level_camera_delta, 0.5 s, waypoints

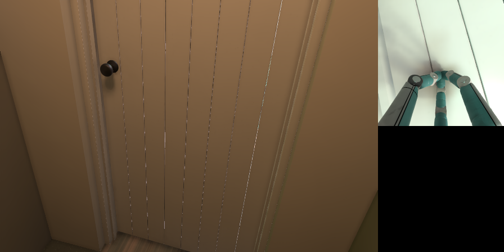R -232 1048 1222, -19 44 -88, 61 -64 -46, 0, tips 0 -6 146, 4 3 147, -5 3 146. Camera 1435, 2 50 87, 100 -5 0

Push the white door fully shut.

R492500474498502492546t500528479i464479462m535480465
